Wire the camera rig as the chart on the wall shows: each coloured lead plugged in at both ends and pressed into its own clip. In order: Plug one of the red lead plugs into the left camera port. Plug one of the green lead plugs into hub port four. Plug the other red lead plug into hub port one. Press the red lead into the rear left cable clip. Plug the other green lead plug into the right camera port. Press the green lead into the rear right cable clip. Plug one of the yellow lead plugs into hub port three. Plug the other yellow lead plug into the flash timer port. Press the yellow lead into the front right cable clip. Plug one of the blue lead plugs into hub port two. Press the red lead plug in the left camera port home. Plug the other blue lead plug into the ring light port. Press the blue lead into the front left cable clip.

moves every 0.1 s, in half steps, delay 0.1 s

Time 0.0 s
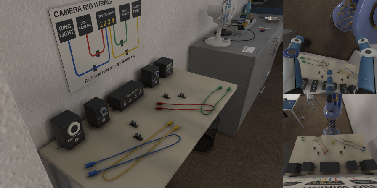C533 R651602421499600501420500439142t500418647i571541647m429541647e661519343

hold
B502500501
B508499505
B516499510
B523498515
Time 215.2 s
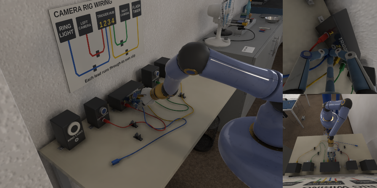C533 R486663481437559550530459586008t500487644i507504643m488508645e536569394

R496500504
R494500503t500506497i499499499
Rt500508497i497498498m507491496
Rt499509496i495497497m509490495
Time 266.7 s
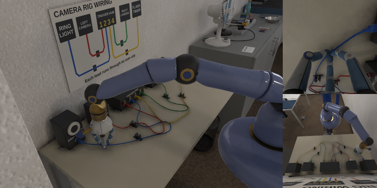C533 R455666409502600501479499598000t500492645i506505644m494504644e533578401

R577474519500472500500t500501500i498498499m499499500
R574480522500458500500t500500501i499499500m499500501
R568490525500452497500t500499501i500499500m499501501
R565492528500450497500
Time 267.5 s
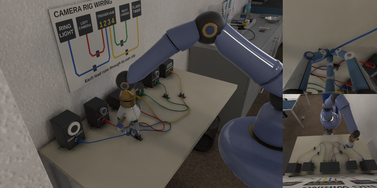C533 R483660419501600502430499571003t500490646i509505646m493504645e550551412

R527500515500486497500
hold
hold
R501498499500500500500
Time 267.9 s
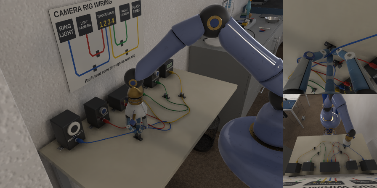C533 R489661422501600502421500562005t500491646i510507647m492504646e553548414

hold
hold
R500498508499486501500i499498499m499500500
R499496516499470501500t500495501i503500499m496503501
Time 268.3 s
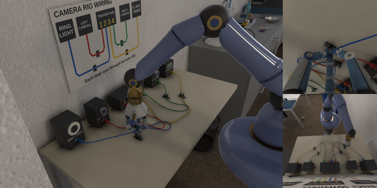C533 R489660422501600502421500562005t500491646i510507647m492504646e553548414

R496496516500458500500t500487501i510504500m488507501
R496498510500452500500t500482500i514507499m485509500
R494498506500448500500t500485500i513507500m487508500
R493500501500450500500t500489499i511506499
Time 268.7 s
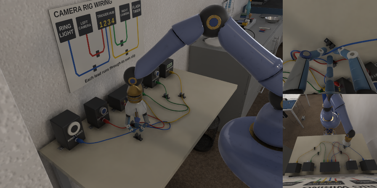C533 R488660425500600502407500538024t500479647i517510647m483510647e554549418

R494502500500456500500t500493499i508504499
R497502500500466500500
R499502499500480500500t500498500i502501500m501499499
Rt500506499i493495498m508495497
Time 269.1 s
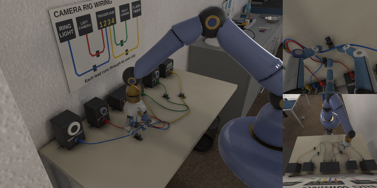C533 R487660425500600502400500506045t500468646i527516646m476514647e554551421

R500500500t500514496i483489494m517490492
Rt500522493i474484488m524486487
Rt500517494i480488490m519489490
Rt500507498i492495497m506496498
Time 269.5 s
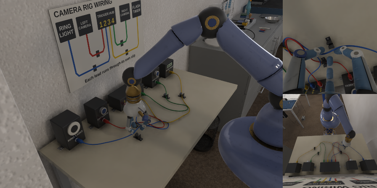C533 R487661425500600502400500503016t500480643i513508641m490506640e554551421

Rt500499502i501501503m498502504
Rt500497503i502502504m496503505
R497500500500502500500t500494503i506504504m493505505
R497500500500506500500t500491502i513507505m486509505
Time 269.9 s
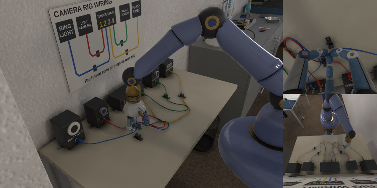C533 R487661425500600502400500504005t500485642i508505641m493503640e553551421

Rt500488503i517509505m482511505
R500500500t500489502i516509504m485509503
Rt500491501i513507503
Rt500492501i510505502
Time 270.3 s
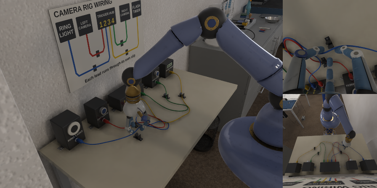C533 R487661425500600502400500506036t500473646i522513646m477513646e553551421

Rt500494501
hold
Rt500501500i498499499m501500500
R500500500i496498499
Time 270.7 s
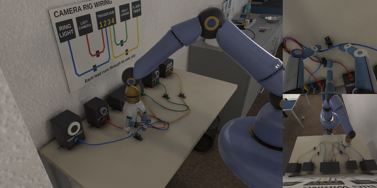C533 R487661425500600502400500506051t500465647i531518647m474515646e553551421

R501508501500502500500t500503500
R501518501i497498499
R501522501
R499522501m501499500
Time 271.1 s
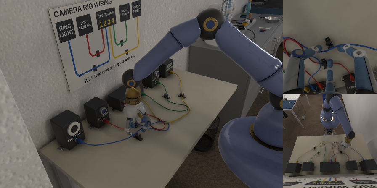C533 R487663425500600502400500507046t500468647i527516646m474515646e552552421

R500522500t500501499i499499500
R499520499
R500516500i499499500
R500512500
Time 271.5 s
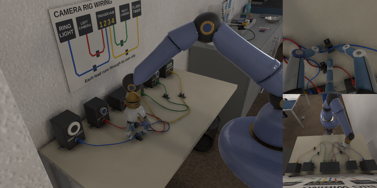C533 R487668425500600502400500507044t500469646i526515646m475514646e551555421

R501510499
R501508499
hold
hold
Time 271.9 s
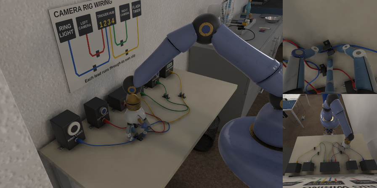C533 R487670425500600502400500507044t500469646i526515646m475514646e550556421

R503500503500516500500
R504498504500530500500t500498500i502501500m497502500
R507498504500540500500t500497501i504502501m495503501
R509496503500544500500t500496501i505503501m494503501
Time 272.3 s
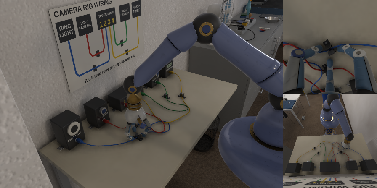C533 R487669425500600502402500521045t500468646i526515646m474515646e550555421

R508492500500542500500
R508486497500536500500
R508474497500524500500m499501500
R506462500500514500500
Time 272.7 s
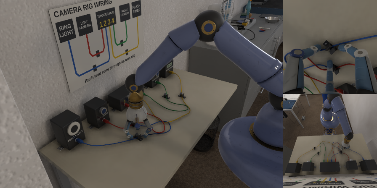C533 R489667425500600502412499548054t500465647i530518647m470517647e551553418

R506450500499508499500
R510446501499504499500
R517448503500502500500
R523454505
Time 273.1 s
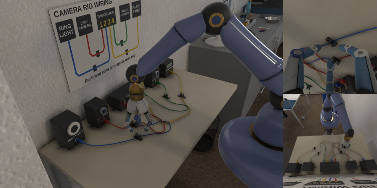C533 R491657426500600501415500552055t500465647i530518647m469518647e555547416

R516470504
hold
hold
hold
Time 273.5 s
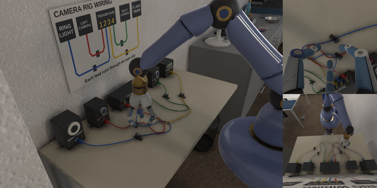C533 R493652426500600501415499553055t500465647i530518647m469518647e559542416

R526486508
R553472521
R575462535
R584462543
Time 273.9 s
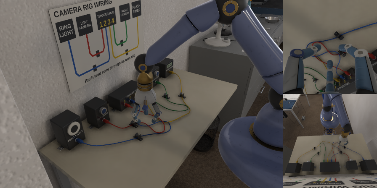C533 R500648429500600502415499553055t500465647i530518647m469518647e564539416

R593466554
R597474567
R596484577
R593490582
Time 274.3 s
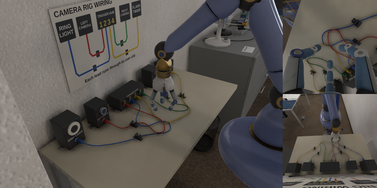C533 R520642441499600502415499553055t500465647i530518647m469518647e578530416

R591494584
R590494582
R589494584e541496524
R587496582
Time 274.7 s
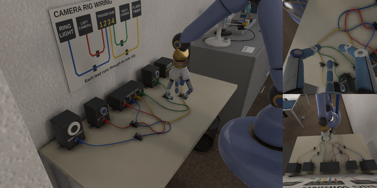C533 R539640459500600501415499553055t500465647i530518647m469518647e588527419

R587496582
R589496581
R589496584
R589494584
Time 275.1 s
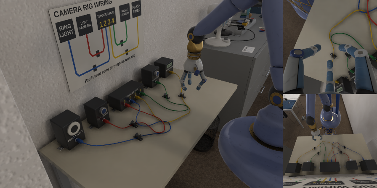C533 R557640477500600501415499553055t500465647i530518647m469518647e596528425

R589494584
R586496581
R583498578
R577498570
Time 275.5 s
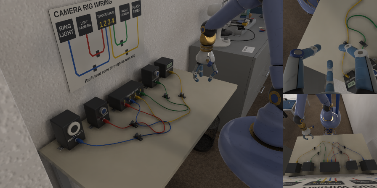C533 R576639494500600501415500553055t500465647i530518647m469518647e602530432

R563498556
R549498545
R529498525
hold
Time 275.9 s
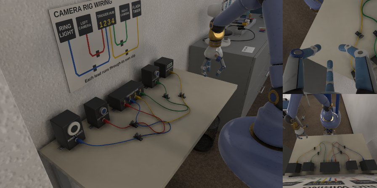C533 R588638506500600501415500553055t500465647i530518647m469518647e606534439

hold
hold
hold
R500500500
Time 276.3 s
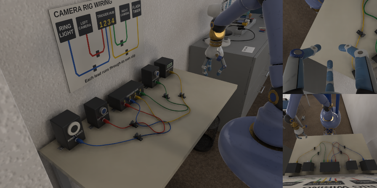C533 R589638506500600501415500553055t500465647i530518647m469518647e607534439

hold
hold
hold
hold
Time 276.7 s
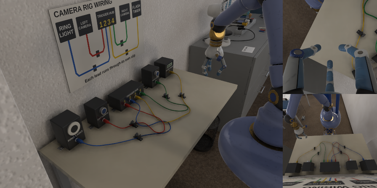C533 R589638506500600501415500553055t500465647i530518647m469518647e607534439

hold
hold
hold
hold
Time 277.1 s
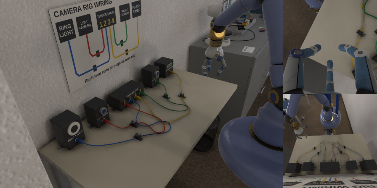C533 R589638506500600501415500553055t500465647i530518647m469518647e607534439

done
